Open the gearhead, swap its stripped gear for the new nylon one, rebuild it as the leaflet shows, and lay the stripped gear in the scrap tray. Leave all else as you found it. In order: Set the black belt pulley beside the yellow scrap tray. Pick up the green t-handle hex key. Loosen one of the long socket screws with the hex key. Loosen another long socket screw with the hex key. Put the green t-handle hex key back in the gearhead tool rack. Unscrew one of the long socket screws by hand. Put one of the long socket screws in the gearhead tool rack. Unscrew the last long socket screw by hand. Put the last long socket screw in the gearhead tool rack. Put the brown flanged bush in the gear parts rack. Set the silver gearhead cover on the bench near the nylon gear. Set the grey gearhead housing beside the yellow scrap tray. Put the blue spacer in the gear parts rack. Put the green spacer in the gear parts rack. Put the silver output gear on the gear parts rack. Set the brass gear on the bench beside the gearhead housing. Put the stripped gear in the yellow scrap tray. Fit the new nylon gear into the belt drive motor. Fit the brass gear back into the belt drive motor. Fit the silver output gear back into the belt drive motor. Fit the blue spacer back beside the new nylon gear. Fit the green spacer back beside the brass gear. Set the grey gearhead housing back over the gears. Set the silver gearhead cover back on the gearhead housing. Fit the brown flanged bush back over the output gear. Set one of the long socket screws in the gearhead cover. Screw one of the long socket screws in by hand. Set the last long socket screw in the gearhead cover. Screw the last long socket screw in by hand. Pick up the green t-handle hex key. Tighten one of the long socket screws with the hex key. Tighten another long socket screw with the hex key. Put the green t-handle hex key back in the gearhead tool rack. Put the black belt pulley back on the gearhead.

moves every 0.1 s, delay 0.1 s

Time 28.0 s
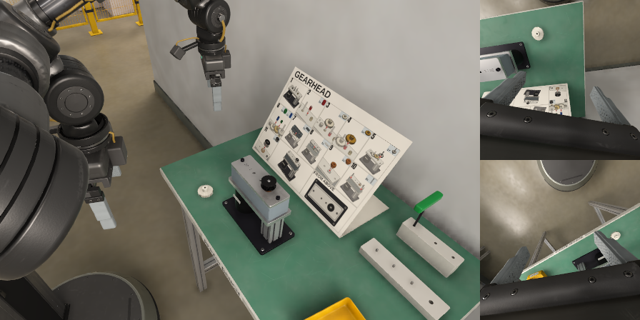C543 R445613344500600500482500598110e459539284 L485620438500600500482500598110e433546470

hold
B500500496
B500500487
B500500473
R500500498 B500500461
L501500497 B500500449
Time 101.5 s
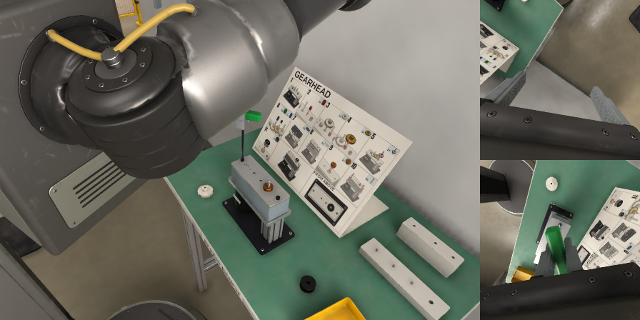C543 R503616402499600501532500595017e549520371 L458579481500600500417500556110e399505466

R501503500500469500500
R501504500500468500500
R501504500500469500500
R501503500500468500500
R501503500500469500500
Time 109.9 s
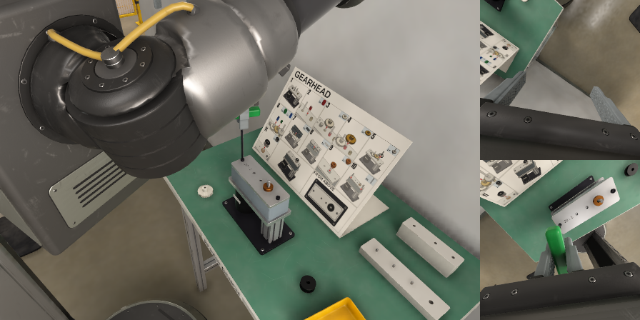C543 R503616402502600500525500403017e548520372 L458579481500600500417500556110e399504467

R501504500500469501500
R500503500500469500500
R500503500500469500500
R500503500500469500500
R500504500500469500500
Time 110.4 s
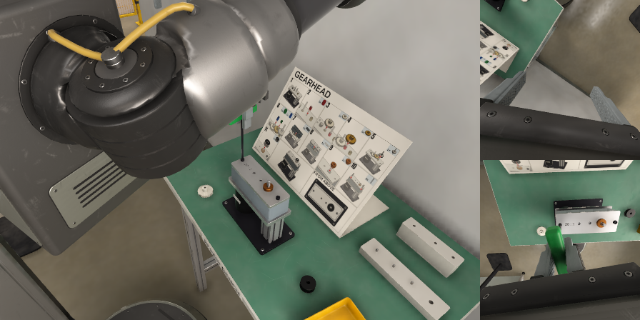C543 R503616402501600501571500429017e548520372 L458579481500600500417500556110e399504467

R500504500500469500500
R501503500500469501500
R501503500500469501500
R500504500500468500500
R500504500500469500500
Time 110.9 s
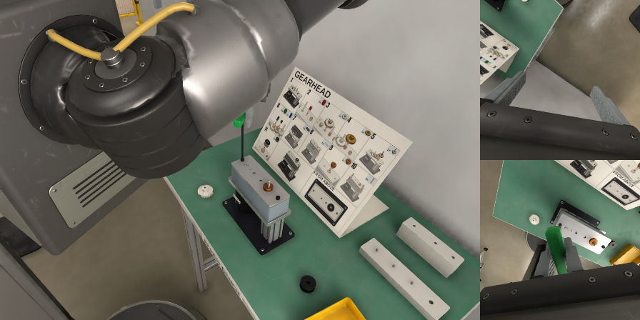C543 R503616402500600501597500475017e549520371 L458579481500600500417500556110e399504467

R500504500500469500500
R500503500500469500500
R500503500500468500500
R500504500500468500500
R500504500500469500500
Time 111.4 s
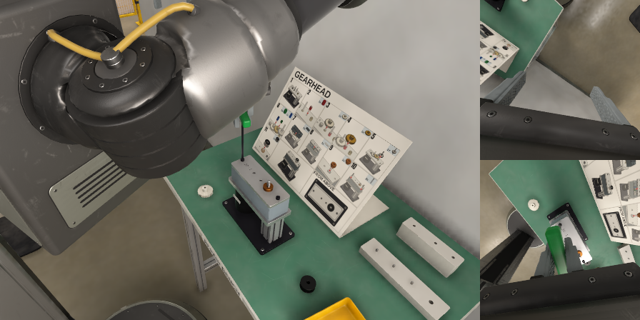C543 R503616402500600501596500528017e548519371 L458579481500600500417500556110e399504467

R500503500500469500500
R501503500500469501500
R501504500500469501500
R500504500500469500500
R500504500500469500500
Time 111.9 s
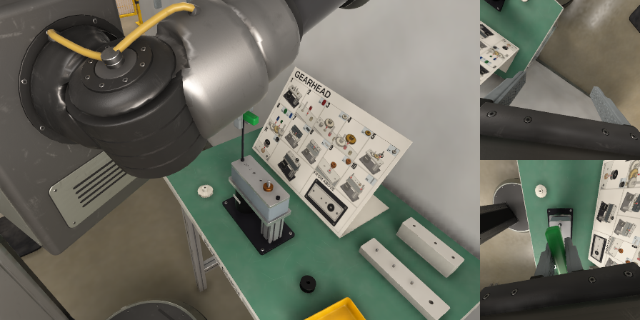C543 R503616402499600501569500572017e549519371 L458579481500600500417500556110e399504467

R501503499500468500500
R500503499500468500500
R501504499500469500500
R500504501499469500500
R500504500499469500500
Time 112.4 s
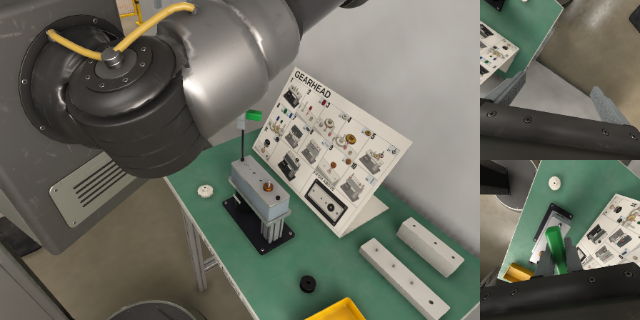C543 R503616402499600501523499597017e549519371 L458579481500600500417500556110e399504467

R501504499500468500500
R500504499500469500500
R500504499500469500500
R500504501499469500500
R502502501499474501500
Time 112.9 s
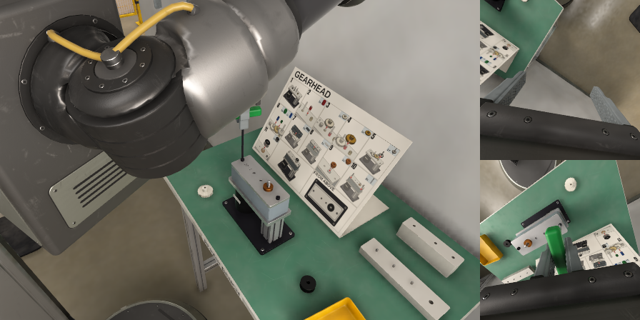C543 R503616402500600500470500595017e548519371 L458579481500600500417500556110e399504467

R502499500
R501499498501498500500
R500499499501503499500
R500499500500504500500
R500498500
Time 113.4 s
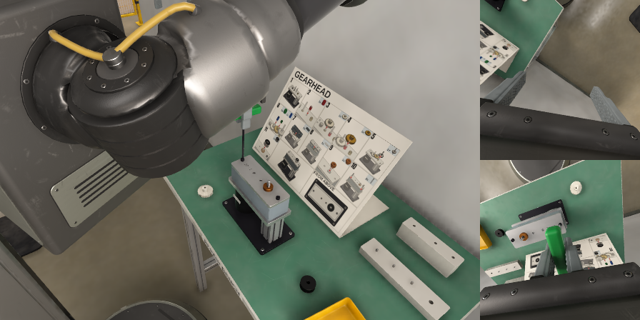C543 R503616402499600500457500590017e549519371 L458579481500600500417500556110e399504467

R500497500
R500497500
R500497500
hold
hold
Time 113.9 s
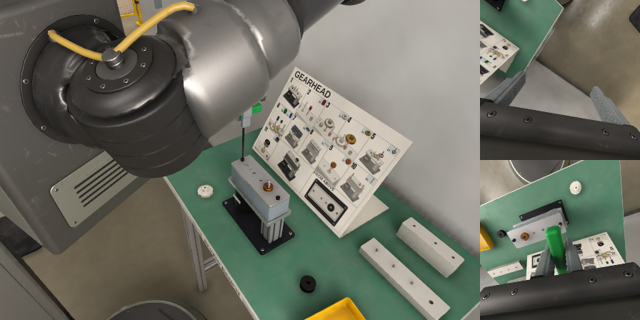C543 R503614402499600499458500591017e549518370 L458579481500600500417500556110e399504467

hold
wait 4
R500499500500506500500
R500499500500522500500
R500500500500536500500
R499500500500543500500
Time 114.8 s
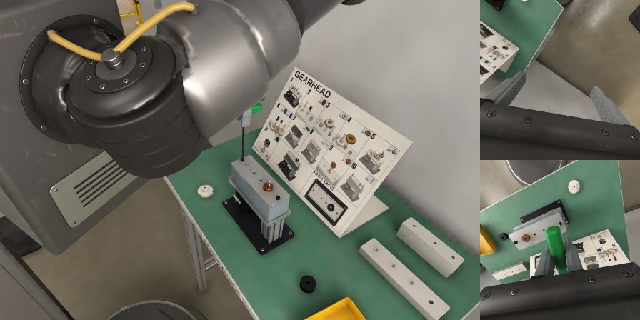C543 R503614402499600500469500595017e549518370 L458579481500600500417500556110e399504467

R499500500500544500500
R500500499500543500500e500500500
R500500499500544500500
R500500500500544500500
R500500500500544500500
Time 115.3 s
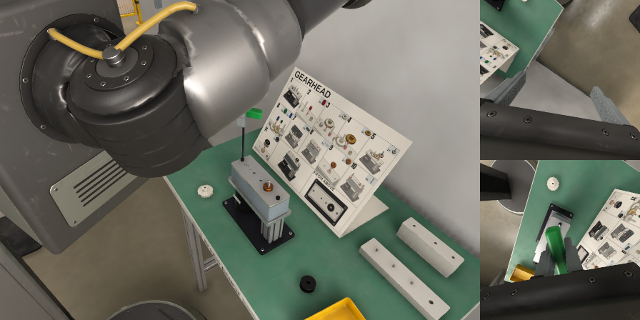C543 R503614402499600501542500591017e549519370 L458579481500600500417500556110e399504467

R500500500500544500500
R500500500500544500500
R500500499500544500500e498500501
R499500499500544499500
R500500499500544500500
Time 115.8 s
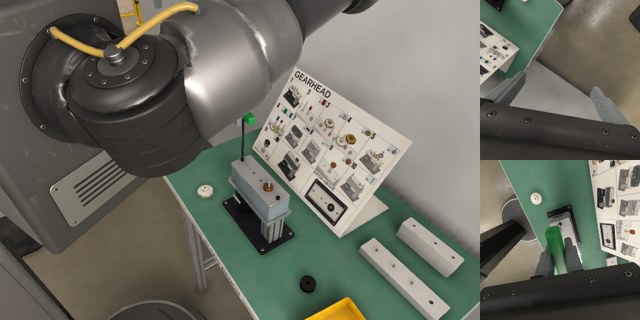C543 R503614402499600501593500537017e550521370 L458579481500600500417500556110e399504467

R500500500500544500500
R500500500500544500500
R500500500500544500500
R500499500500544500500e496493501
R500499500500544500500e494486501
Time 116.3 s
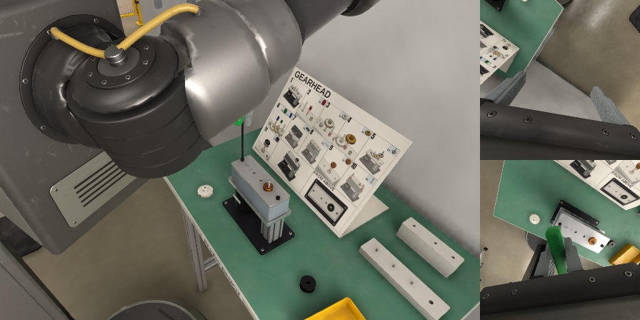C543 R503615402500600501593500463017e550522371 L458579481500600500417500556110e399504467

R500499500500544500500e495489501
R499499499500544500500e498497501
R500500499500544500500e500502501
R500500499500544500500e500502501
R500500500500544500500e501502501
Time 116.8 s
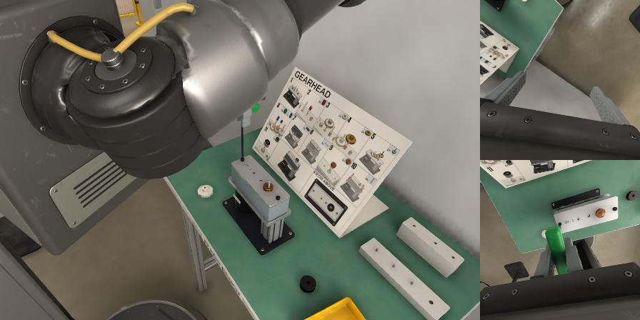C543 R503614402501600501541500409017e548519371 L458579481500600500417500556110e399505466

R499500500500543500500e501502500
R499499500500544500500e501502500
R499499499500544500500e501502500
R500499500500544500500e501502500
R500501500500538500500e501503500
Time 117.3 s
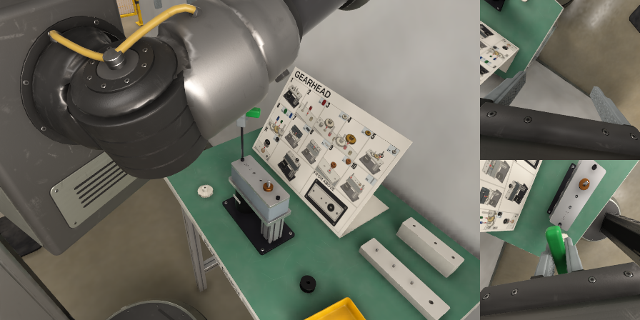C543 R503614402501600500467500405017e549520371 L458579481500600500417500556110e399504466

R501500500500522501500e501502499
hold
hold
hold
hold
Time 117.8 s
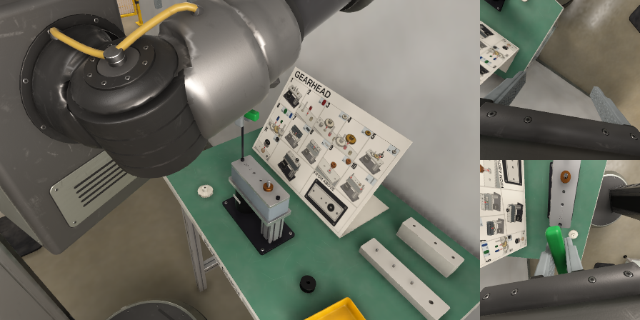C543 R503614402500600500437500422017e549521371 L458579481500600500417500556110e399504467

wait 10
R500500500
R500501500
R500502500
R500503500
hold
R500502500
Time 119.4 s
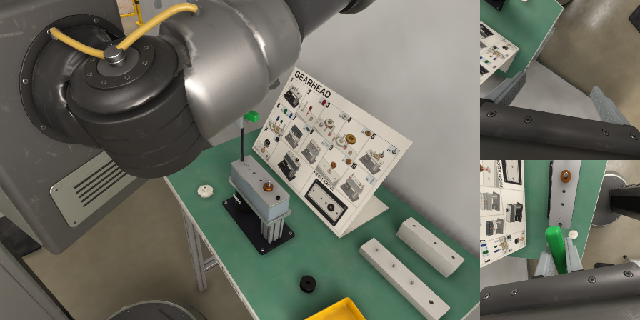C543 R503615402500600500437500422017e549521371 L458579481500600500417500556110e399504467

R500502499
R499502499
R500502500
R500502500
hold
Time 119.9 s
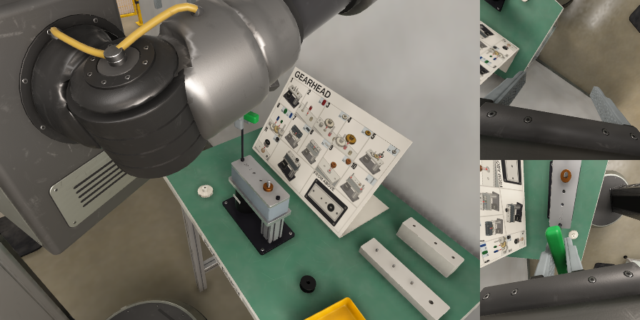C543 R503616402501600500437500422017e549522372 L458579481500600500417500556110e399504467

hold
hold
R500503500
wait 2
R500503501499496500500
R500503501499485500500
R500504500500475500500
R500503499501470500500
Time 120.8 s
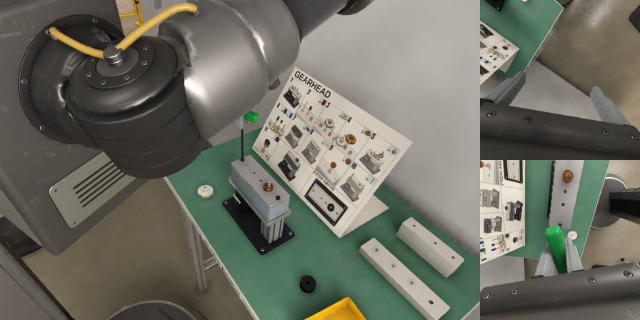C543 R503616402501600499444500417017e549522372 L458579481500600500417500556110e399504467

R500503500500469500500
R502503500500469501500
R502504500500469501500
R500504500500469500500
R499503500500469499500
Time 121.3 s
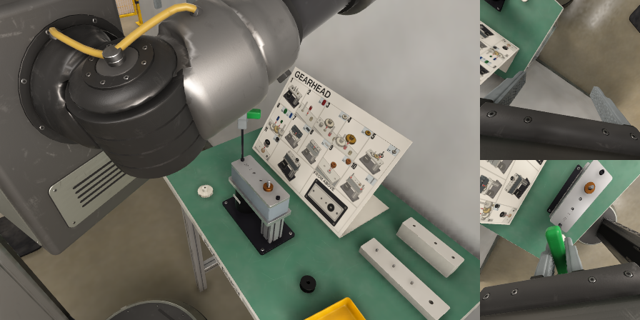C543 R503616402501600500492500400017e549522371 L458579481500600500417500556110e399504467

R501503500500469500500
R502503500500468501500
R500504499500469500500
R501504500500469500500
R501504500500469500500
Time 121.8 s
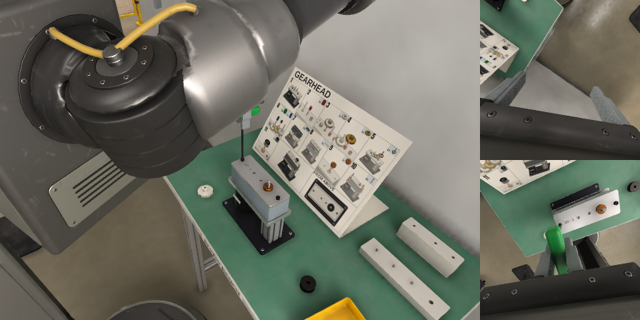C543 R503616402501600501544500410017e549522371 L458579481500600500417500556110e399504467

R501503499500469500500
R501503500500468500500
R501504501499469500500
R501504500500469500500
R500504500500469500500
